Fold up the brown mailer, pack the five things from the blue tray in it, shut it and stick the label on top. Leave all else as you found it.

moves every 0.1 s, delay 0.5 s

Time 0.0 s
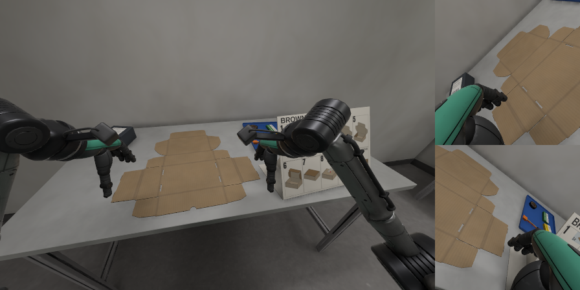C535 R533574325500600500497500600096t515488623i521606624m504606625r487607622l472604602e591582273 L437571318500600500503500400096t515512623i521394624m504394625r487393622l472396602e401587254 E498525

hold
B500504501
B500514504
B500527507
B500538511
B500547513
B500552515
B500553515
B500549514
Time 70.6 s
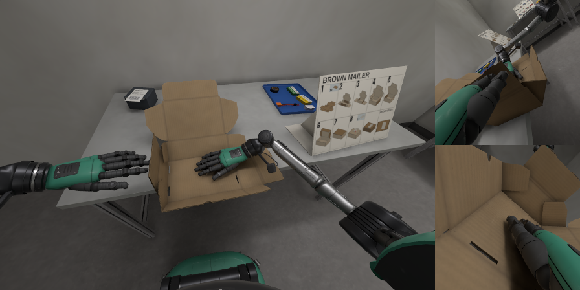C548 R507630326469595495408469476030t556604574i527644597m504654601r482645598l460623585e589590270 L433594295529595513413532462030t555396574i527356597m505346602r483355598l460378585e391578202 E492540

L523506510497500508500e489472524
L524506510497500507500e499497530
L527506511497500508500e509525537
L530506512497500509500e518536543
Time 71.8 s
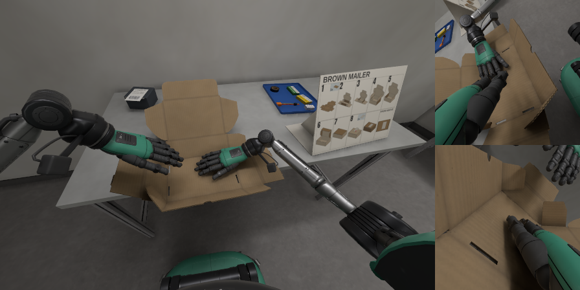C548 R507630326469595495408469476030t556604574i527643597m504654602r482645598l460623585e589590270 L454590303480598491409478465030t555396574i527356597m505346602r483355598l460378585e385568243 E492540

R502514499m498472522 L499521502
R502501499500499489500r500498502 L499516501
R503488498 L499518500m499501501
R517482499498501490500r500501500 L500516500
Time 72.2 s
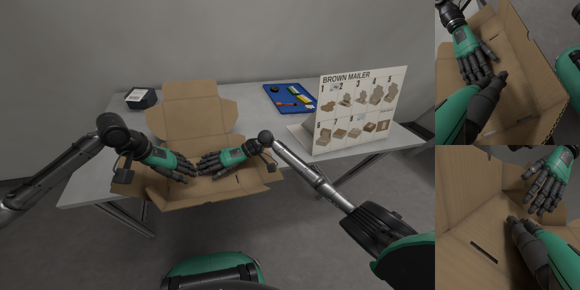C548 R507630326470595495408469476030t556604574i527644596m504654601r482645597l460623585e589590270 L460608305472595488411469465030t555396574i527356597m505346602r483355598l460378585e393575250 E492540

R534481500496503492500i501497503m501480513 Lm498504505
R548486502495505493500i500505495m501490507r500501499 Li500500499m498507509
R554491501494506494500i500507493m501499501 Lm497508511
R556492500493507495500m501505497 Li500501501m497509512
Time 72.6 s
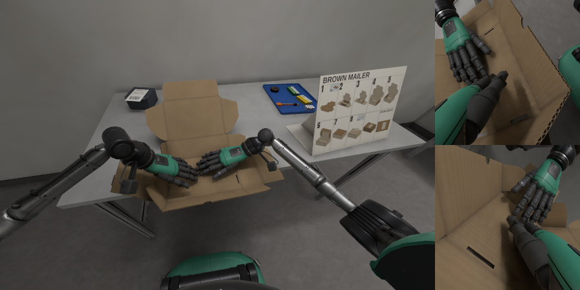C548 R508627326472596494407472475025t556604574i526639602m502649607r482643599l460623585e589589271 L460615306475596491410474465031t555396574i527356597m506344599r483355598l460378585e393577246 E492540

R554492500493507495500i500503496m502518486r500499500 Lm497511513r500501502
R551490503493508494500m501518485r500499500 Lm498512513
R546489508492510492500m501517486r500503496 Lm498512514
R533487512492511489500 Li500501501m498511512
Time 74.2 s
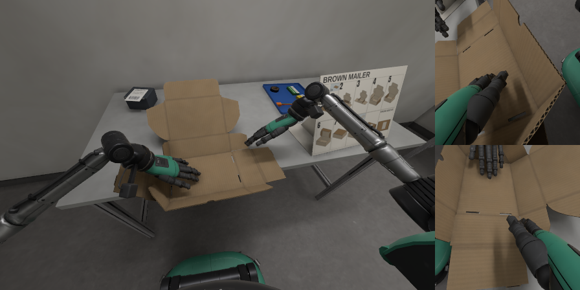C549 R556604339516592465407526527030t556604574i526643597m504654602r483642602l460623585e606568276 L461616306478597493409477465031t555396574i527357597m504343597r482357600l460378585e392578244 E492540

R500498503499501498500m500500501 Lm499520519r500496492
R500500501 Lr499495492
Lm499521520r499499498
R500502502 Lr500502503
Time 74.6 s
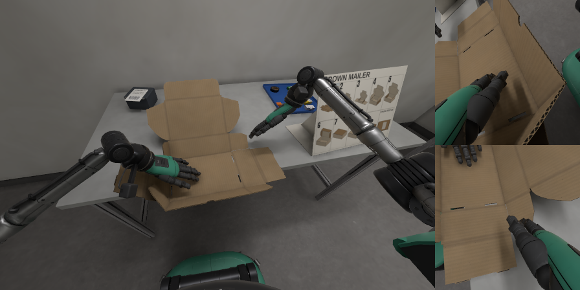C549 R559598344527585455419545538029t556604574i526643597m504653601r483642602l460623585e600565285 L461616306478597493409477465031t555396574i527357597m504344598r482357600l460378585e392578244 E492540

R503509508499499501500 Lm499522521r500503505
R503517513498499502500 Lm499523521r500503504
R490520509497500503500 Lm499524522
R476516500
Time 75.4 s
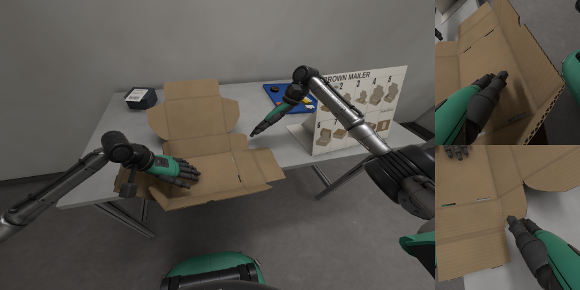C549 R560601349528583452421548537029t556604574i526643597m504653602r483642602l460623585e596564289 L461616306479597493409478465031t555396574i527357597m504344599r483355597l460378585e392578244 E492540

R488489473498500514500m508502498e523497481 Lm500522518
R487501480498501517500m507502497
R489508485499502518500m507502497 Lm501521517
R489511487499504518500m506502497
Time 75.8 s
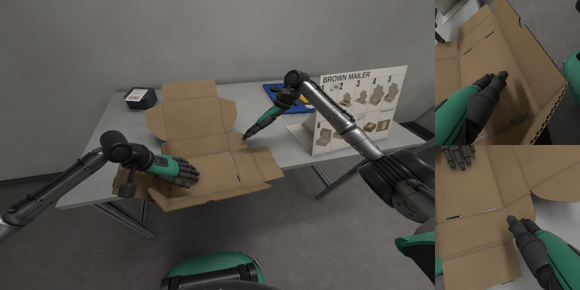C549 R550600343525583451420547539028t556604574i526643597m495650605r483642602l460623585e594566288 L461616306479598494409478465029t555396574i527357597m504347603r483356598l460378585e392577243 E492540

R485514485500507516500m505501499e510515473 Lm500520517
R482516484501510514500
R479518483501511513500i499500501 Lm500520516
R478518484501512513500m501500500 Lm500520516
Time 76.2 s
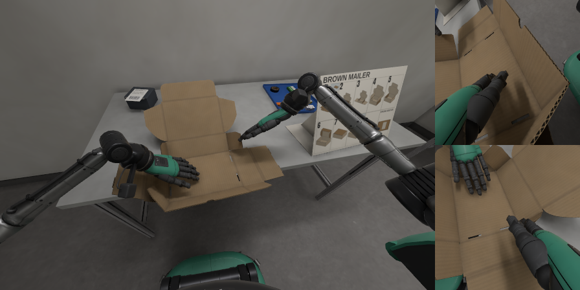C548 R545597332506587450413529541029t556604574i526643597m503652603r483642602l460623585e604566280 L461616306480598494409479465029t555396574i527357597m504348603r483356598l460378585e392577243 E492540

R477516487501514510500 Lm500519516
R476513490502516507500m499500500 Lm500520517
R475511492502517505500
R475511492502517505500m498500501
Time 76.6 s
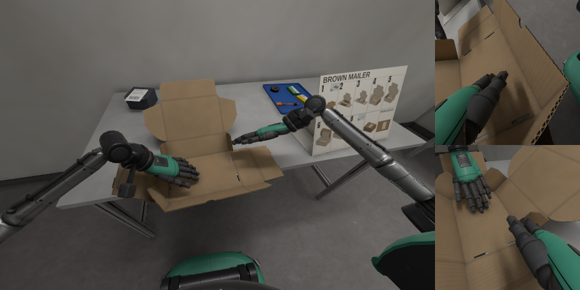C548 R537602326480586453414509551030t556604574i527643596m508654601r483642602l460623585e609571269 L461616306480598494409479465029t555396574i527357597m504348603r483356598l460378585e392577243 E492540

R478510493501515504500m498500501
R482508495501512503500m497499501 Lm501519517
R489505498501507502500m497500500
hold
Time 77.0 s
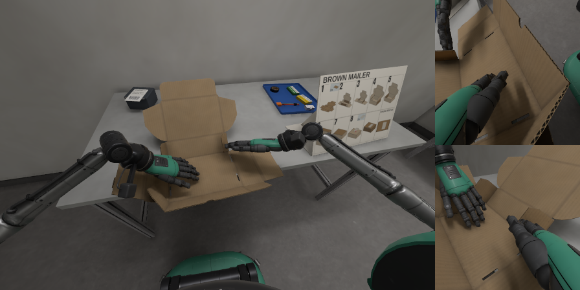C548 R527608321459583462427496568030t556604574i527644597m508654601r483642602l460623585e613574257 L461616306480598494409479465029t555396574i527357597m504348603r483356598l460378585e392577243 E492540

Rm499500500
Rm499500499
hold
Rm499499501 Lm500519517
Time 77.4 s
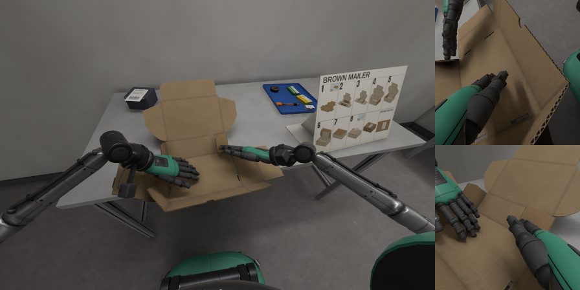C548 R518612318448581473443490581030t556604574i527644597m505654601r483642602l460623585e614576250 L461616306479598494409478465029t555396574i527357597m504347602r483356598l460378585e392577243 E492540

R500502502m500498502
hold
Rm500498502
Rm500498503
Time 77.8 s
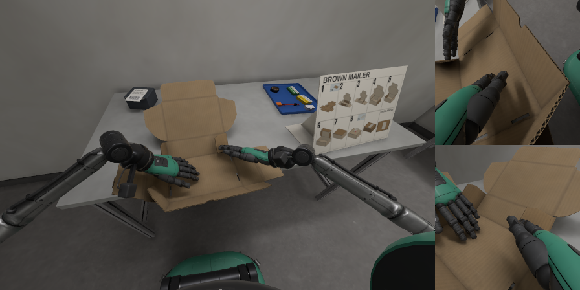C548 R517612318447581474443490582030t556604574i527644597m504655600r483642602l460623585e614576249 L461616306479598494409478464029t555396574i527357597m504347602r483356598l460378585e392577243 E492540

Rm500498503
Lm501518516
Rm500499501
R506502501501497501500
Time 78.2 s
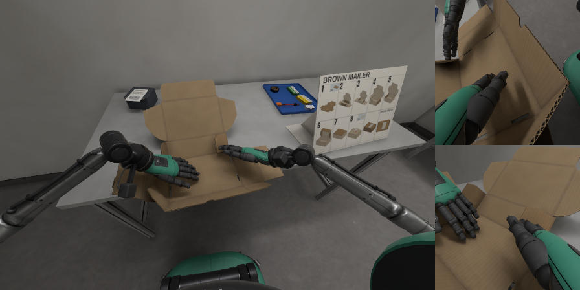C548 R518612318447581474443490582030t556604574i527644597m504653601r483642602l460623585e614577250 L461616306479598494409478464029t555396574i527357597m504347602r483356598l460378585e392577243 E492540

R515503500503492502500
R524504499505488503500
R530505498507486504500m500501500 Lm500518516
R532505498508485505500m500501499
R533504497509484505500
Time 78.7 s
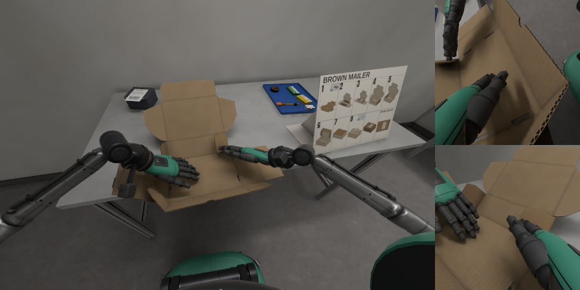C548 R518612318447581474443490582029t556604574i527644597m504652603r483642602l460623585e614577249 L461616306479598494409478464029t555396574i527357597m504347602r483356598l460378585e392577243 E492540

R533504496509484505500
R534505495508484505500
R537507489508487506500
R541510480507491507500
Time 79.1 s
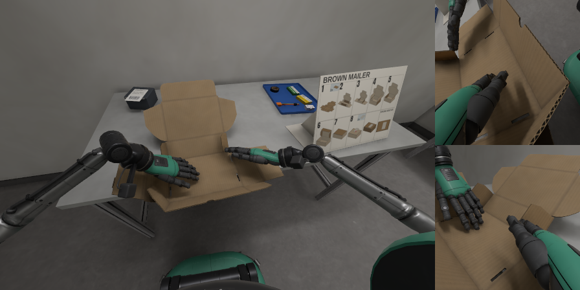C548 R527613317448581472432481571029t556604574i527644597m504653603r483642602l460623585e616574246 L461616306479598494409479464029t555396574i527357597m505347602r483356598l460378585e392577243 E492540

R542513472506496508500
R541514467505500509500
R537517464504502510500
R532521462503503510500
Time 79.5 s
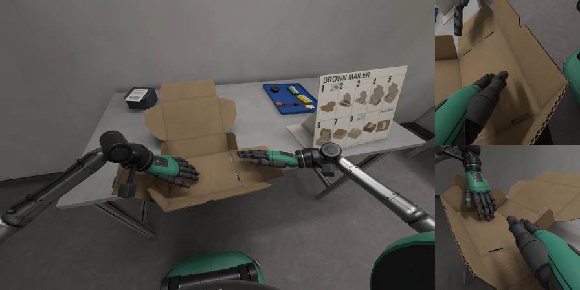C548 R541615315448581471421467551030t556604574i527644597m504653602r483642602l460623585e616576242 L461616306479598494409479464029t555396574i527357597m504347602r483356598l460378585e392577243 E492540

R516523463502503509500e488506469
R493524467501502508500e486507474
R476515479
R471500496497498499500 Lm500517515
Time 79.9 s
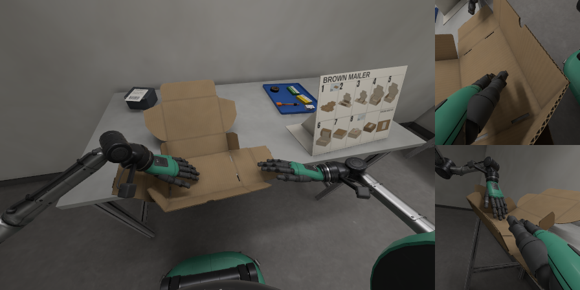C548 R558619304440577477423452541030t556604574i527644597m504653602r483642602l460623585e616576229 L461616306480598494409479464029t555396574i527357597m504347602r483356598l460378585e392577243 E492540

R477485512495495494500
R487475523493492491500
R492471527493490489500
R490473526494489488500e521482545
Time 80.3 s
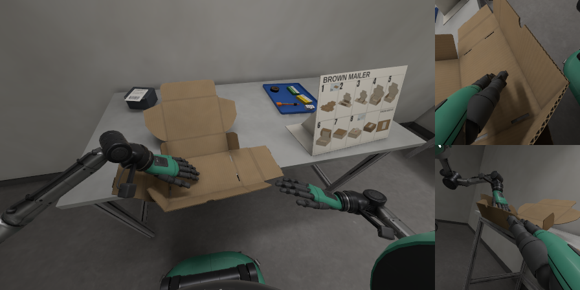C548 R565628289429568484432440542030t556604574i527644597m504653602r483642602l460623585e610579215 L461616306479598494409479464029t555396574i527357597m504347602r483356598l460378585e392577243 E492540

R485478523496488487500m501502498
R482483521498487487500m501502497
R480490519500487488500m500502497
R479497518501486489500
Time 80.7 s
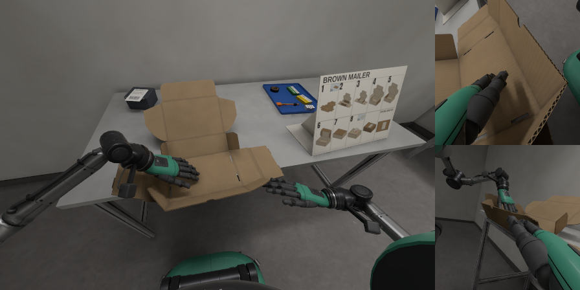C548 R556623291435572475426447541029t556604574i527644597m504652603r483642602l460623585e613578219 L461616306479598493409478464030t555396574i527357597m504347602r483356598l460378585e392577243 E492540

R479501514500485490500m499501499
R480503509498485491500
R482504504496485491500 Lm501517516
R485504501494485491500
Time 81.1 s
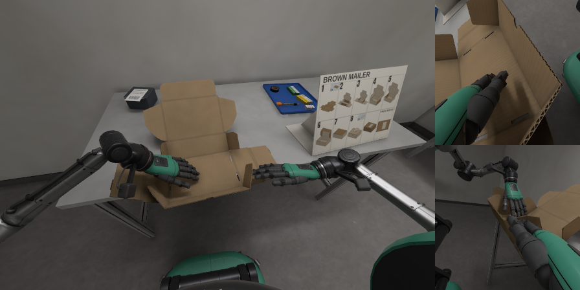C549 R551614300455580460411465529029t556604574i527644597m505653603r483642602l460623585e619571239 L461616306479598494409478464029t555396574i527357597m504347602r483356598l460378585e392577243 E492540

R488503499493487492500m500499501
R492503497494489493500
R495502498496492495500
R498501499498496497500i500500499
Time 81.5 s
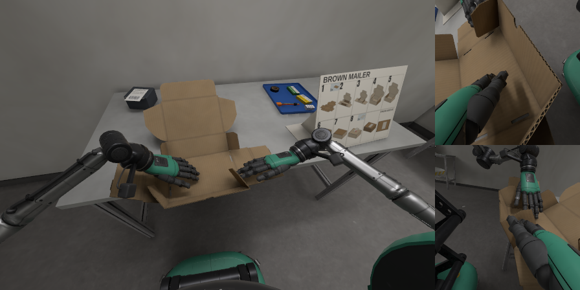C549 R544614305475585453403478511030t556604574i527644597m504654600r483642602l460623585e613575256 L461616306479598494409478465029t555396574i527357597m504347602r483356598l460378585e392577243 E492540

Lm500518516
Rm500500501
hold
R504501501501502502500i500500501
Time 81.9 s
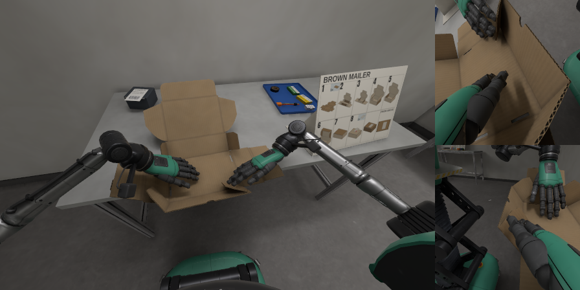C549 R539615304498581442401491491030t556604574i527644597m504653602r483642602l460623585e605579266 L461616306479598493409478464030t555396574i527357597m505346602r483356598l460378585e392577243 E492540

R511502501504506505500m500501499
R517504499507510507500m501500500
R521505498509512509500i500500499m501500499
R523505498509513510500m500501499
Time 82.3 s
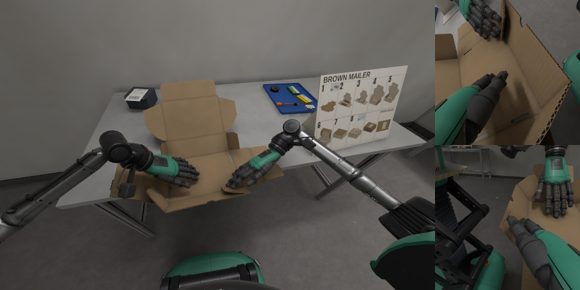C549 R538615303502580440401493487030t556604574i527644596m504654601r483642602l460623585e604579268 L461616306479598493409478464030t555396574i527357597m505347602r483356598l460378585e392577243 E492540

R523505498509513510500i500499501m500499501
R523505498509513510500
R522506498509513510500m500499501
R522507497509513510500
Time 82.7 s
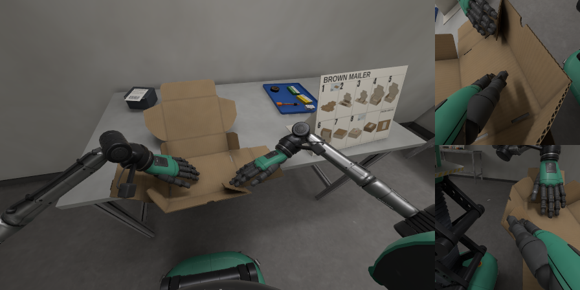C549 R542616303492583445401488495031t556604574i527644596m504655601r483642602l460623585e609577262 L461616306480598493409479464030t555396574i527357597m505347602r483356598l460378585e392577243 E492540

R522507497509513509500
R521508496510513509500e498504462
R520510494510513509500m500499500e492510461
R518513491511512508500e486514460 Lm500518516
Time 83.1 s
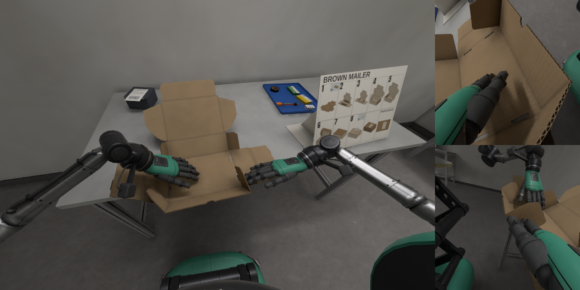C549 R551618303470587461405472511030t556604574i527644596m504654602r483642601l460623585e619570247 L461616306479598493409478464030t555396574i527357597m504347602r483356598l460378585e392577243 E492540

R516517490513511507500e481517462
R515520489514511506500
R515521488514511506500
R513527490512510506500 Lm500517516
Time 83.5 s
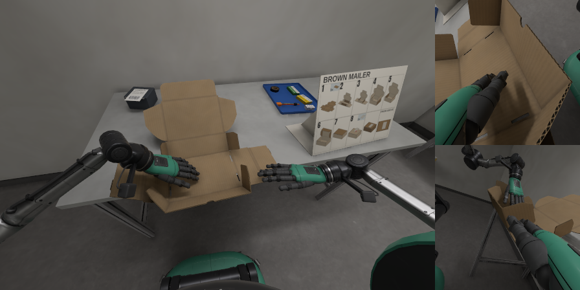C549 R559620302452586482413456524030t556604574i527643597m504654601r483642601l460623585e621568231 L461616306479598493409478464030t555396574i527357597m504347602r483356598l460378585e392577243 E492540

R509537494510509507500
R503542503508508508500
R497542513505507507500e480527520 Lm500518516
R495529526502504504500e489521529
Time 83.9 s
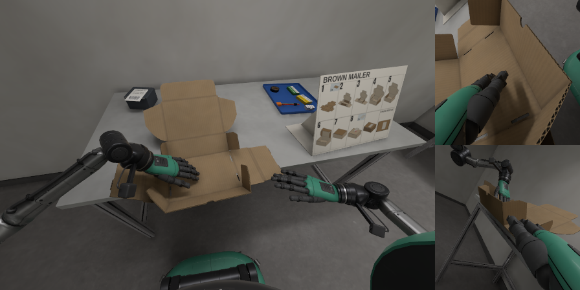C549 R566627299441581507424442529029t556604574i527643597m504653602r483642601l460623585e613575215 L461616306479598493409478464029t555396574i527357597m504347602r483356598l460378585e392577243 E492540

R496510538e498513532
R498486537499499498500
R501465525498497497500
R498453515498494496500
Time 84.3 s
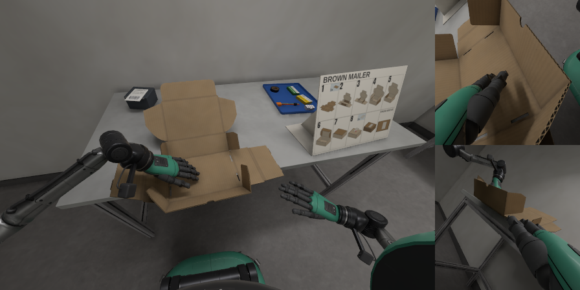C548 R570641297435571528435429528029t556604574i527643597m504653601r483642601l460623585e602585210 L461616306479598493409478464030t555396574i527357597m504346602r483356598l460378585e392577243 E492540

R492451514499492496500m500501500l498500500e521482506
R486453515498490495500e522481513
R481454515497489493500m500501499e522480518
R476455512497488491500e522479521 Lm501517516
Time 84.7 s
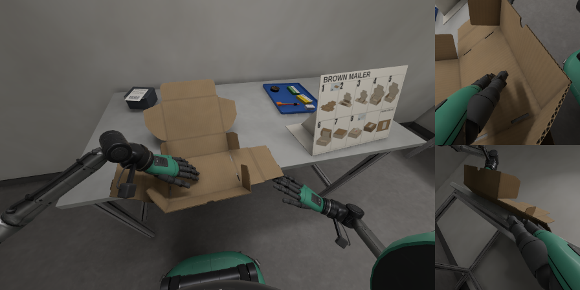C549 R568645310434568531438427529029t556604574i527643597m504653601r483642601l460623585e600591221 L461616306479598494409478465030t555396574i527357597m504347602r483356598l460378585e392577243 E492540

R471458507497487490500m500502498e521477525
R467464505498486489500
R465471504499486488500
R465480502499488488500m500502498
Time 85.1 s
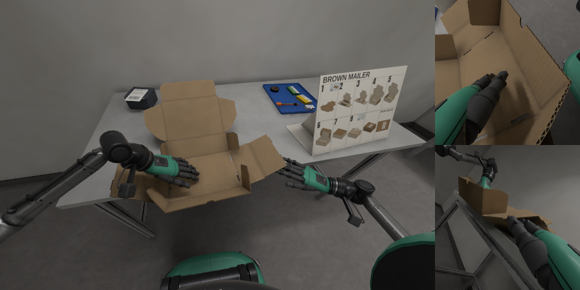C548 R566626316435573523431432523029t556604574i527643597m505652603r483642601l460623585e608584224 L461616306479598493409478464029t555396574i527357597m504347602r483356598l460378585e392577243 E492540

R466487499499490489500m500502497
R478490500500493491500 Lm500518516
R500489503500497494500m500500499
R519486507500499494500e508482505
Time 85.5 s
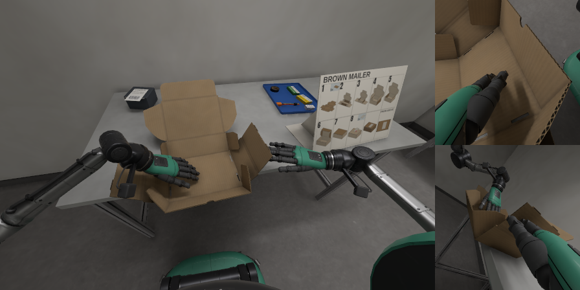C549 R554608318445583508418444511029t556604574i527643597m504653602r483642601l460623585e617574235 L461616306479598493409478464030t555396574i527357597m504346602r483356598l460378585e392577243 E492540

R530482509500499493500e510478504 Lm500518516
R530476511500498491500e509476507 Lm500518516
R525470511500498489500e507475512
R518469510500498489500m501503495e505476513
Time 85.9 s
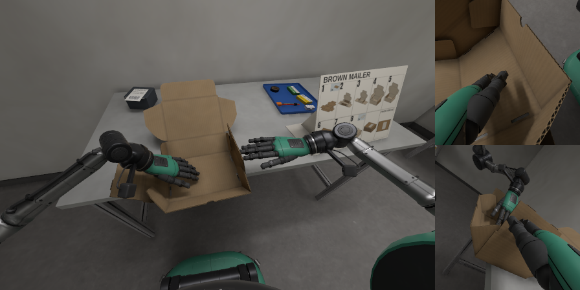C549 R542602318459591500409459498029t556604574i527643597m504653602r483642601l460623585e619569247 L461616306479598493409478464030t555396574i527357597m505346601r483356598l460378585e392577243 E492540

R511474508500498490500m501504494e502482513
R506482506500498493500m500504495
R502492503m500503496
R500499501500500499500m500502498
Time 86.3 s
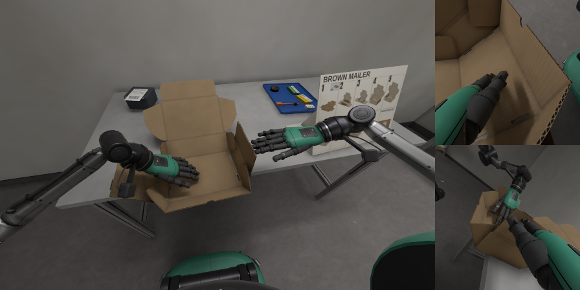C549 R553594321469595499405469496029t556604574i527643597m504652605r483642601l460623585e623560250 L461616306479598494409478464029t555396574i527357597m504347602r483356598l460378585e392577243 E492540

R500500501m500502497
hold
Rm500500499
Rm500499501r499504495
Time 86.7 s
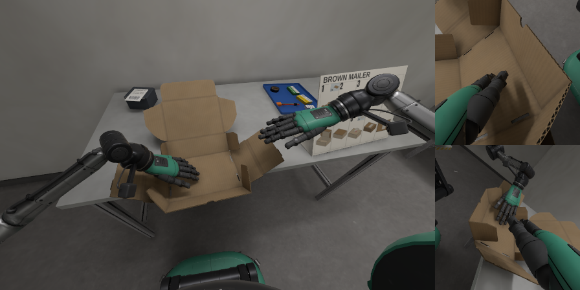C549 R559583324482598499402482493029t556604574i527643597m505653603r483642601l460623585e624553255 L461616306479598493409478464030t555396574i527357597m504347602r483356598l460378585e392577243 E492540

Rt510492504i499496505m500496504
Rt522468521i498488513m500487512r500498502l501499502
Rt514438538i496473522m499474518r503484513l503496505
Rt480415545i496472519m499466517r504476517l507489511
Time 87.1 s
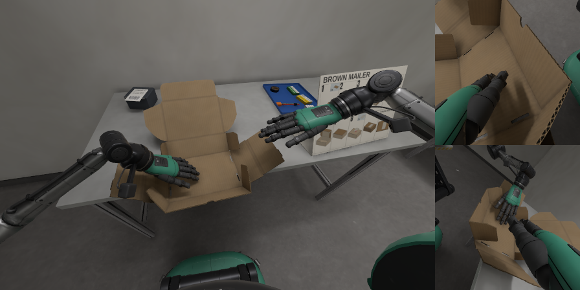C549 R559582324483599499402483493030t556604574i527643597m504655600r483642601l460623585e624552255 L461616306479598493409478464030t555396574i527357597m504347602r483356598l460378585e392577243 E492540

Rt442414530m500468512r504474514l509488512
Ri498487506m500479506l508487511
Rt466472499l505491507
Rt488490497m500496501r500494501l502495503
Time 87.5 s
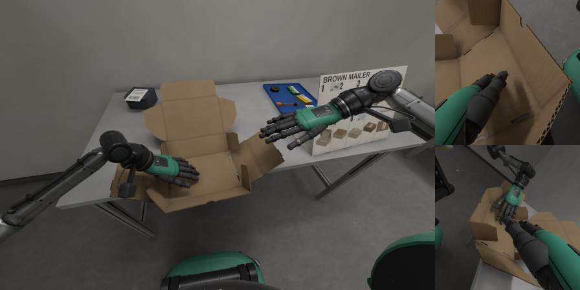C549 R559583324483599499402483493034t567595580i526639602m505649606r482642601l460623585e624552255 L461616306479598493409478464030t555396574i527357597m504347602r483356598l460378585e392577243 E492540

Rt495496499
Lm501518516
Rl500502499e495514502
Re490529503
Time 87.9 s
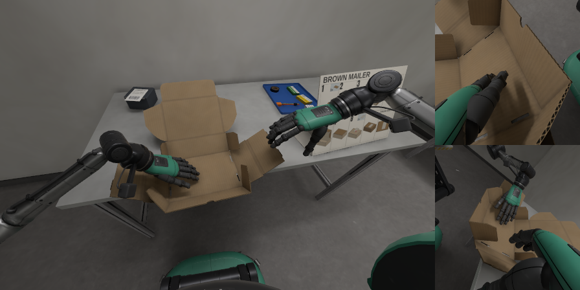C549 R559583324483599499402483493092t537506626i522612621m504613624r487615620l469612597e624552255 L461616306479598493409478464030t555396574i527357597m504347602r483356598l460378585e392577243 E492540

Re486535504
Re483535506
Re480533507
Re478532508
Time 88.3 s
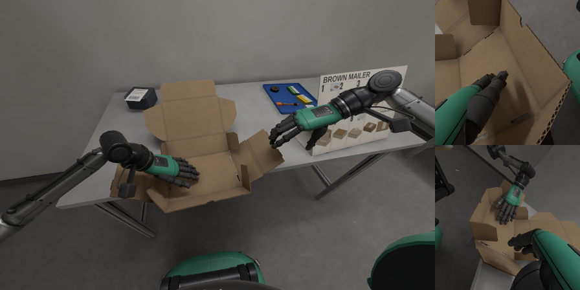C549 R559583324483599499402483493096t515488623i521606624m504607625r487607621l472602604e624552255 L461616306479598493409478464030t555396574i527357597m504347602r483356598l460378585e392577243 E492540

Re476530508 Lm500518516
Re482520507
hold
hold
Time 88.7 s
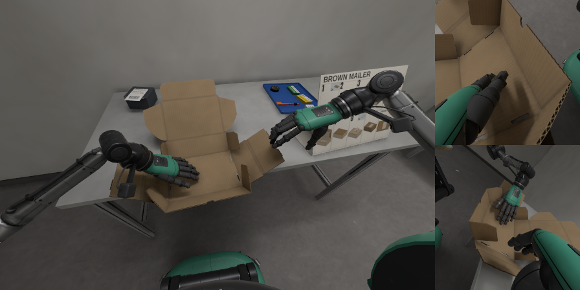C549 R559582324483599499402483493096t515488623i521606624m504607625r487607621l472605602e619565256 L461616306479598493409478464030t555396574i527357597m505347602r483356598l460378585e392577243 E492540

hold
R500501502
R499501503 L496512500 B499500501
R499501504 L495512502 B497499502
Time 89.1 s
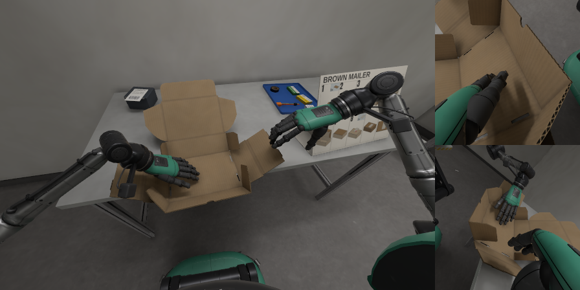C549 R559582324483598499402483493096t515488623i521606624m504607625r487607621l472605602e610577259 L461616306479598493409478464030t555396574i527357597m504347602r483356598l460378585e392577243 E492540

R499500504 L495511503 B495498503
R499500505 L495511504 B494497503
R498500506500501500500 L494511506494501508500m498519517 B493496504
R497501508 L494511508 B491495505
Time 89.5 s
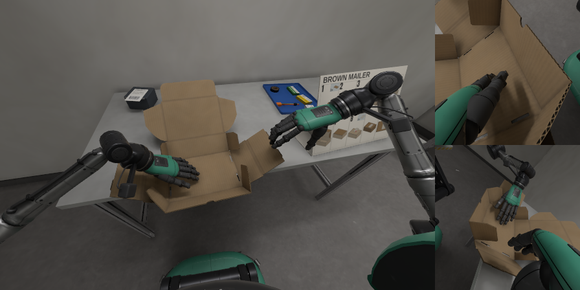C549 R559583324483599499402483493096t515488623i521606624m504607625r487607621l472605602e610578259 L461616306479598493409478464030t555396574i527357597m504347602r483356598l460378585e392577243 E492540

R498501509500501500500 L494511510495501508500m498519518 B490494506
R498500509500502500500 L493511511 B489493507
R498500510 L493511512495501509500 B487493507
R497501511500502500500 L494511513495501508500m497519517 B486493507
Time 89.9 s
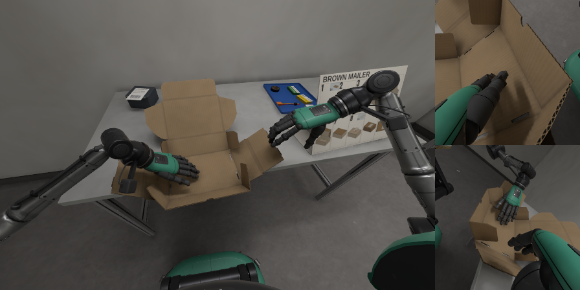C548 R558583326483599499402483493096t515488623i521606624m504607625r487607621l472605602e609577261 L460616309479598493409478465030t555396574i527357597m506346601r483356598l460378585e392578245 E492540

R497501511 L493512513495502508500 B486493508
R497500512500502500500 L493512515m497519517 B486492509
R497501513 L493511516495501509500m498519517 B486492509
R497501512500502500500 L493511515495501509500 B486492508
